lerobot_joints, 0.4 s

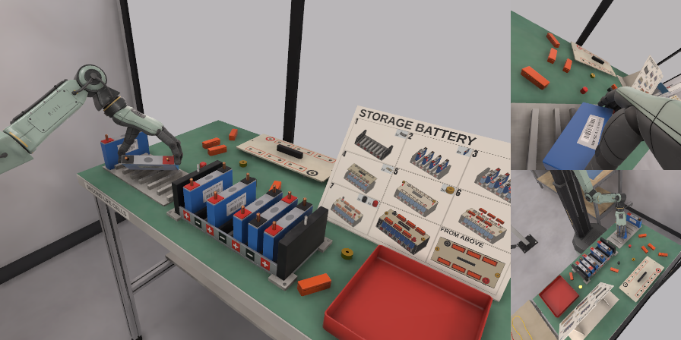R joints -1 12 103 -32 -92 39, 605 -90 935, -8 -9 -99, 67 -74 1, 115, tips 21 -27 140, 28 135 144, 5 135 147, -16 135 140. Torso joints 730. Base. Camera 49 -851 1414, 71 50 -49, 58 -81 2
{"j1.pos": -1.3, "j2.pos": 12.0, "j3.pos": 103.0, "j4.pos": -31.9, "j5.pos": -92.2, "j6.pos": 39.1, "grip.pos": 100, "thumb_x.pos": 21.5, "thumb_y.pos": -26.9, "thumb_z.pos": 140.2, "index_x.pos": 27.9, "index_y.pos": 134.8, "index_z.pos": 143.6, "middle_x.pos": 4.5, "middle_y.pos": 134.6, "middle_z.pos": 146.9, "ring_x.pos": -16.2, "ring_y.pos": 134.6, "ring_z.pos": 140.5, "t1.pos": 730.0, "forward.pos": 0.0, "left.pos": 0.0, "turn_left.pos": 0.0}

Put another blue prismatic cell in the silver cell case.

{"j1.pos": -6.6, "j2.pos": 20.0, "j3.pos": 91.4, "j4.pos": -42.6, "j5.pos": -99.7, "j6.pos": 34.5, "grip.pos": 100, "thumb_x.pos": 16.8, "thumb_y.pos": -14.4, "thumb_z.pos": 144.2, "index_x.pos": 26.6, "index_y.pos": 117.4, "index_z.pos": 148.9, "middle_x.pos": 6.9, "middle_y.pos": 117.6, "middle_z.pos": 148.9, "ring_x.pos": -15.3, "ring_y.pos": 128.4, "ring_z.pos": 142.4, "t1.pos": 730.2, "forward.pos": 0.0, "left.pos": 0.0, "turn_left.pos": 0.0}
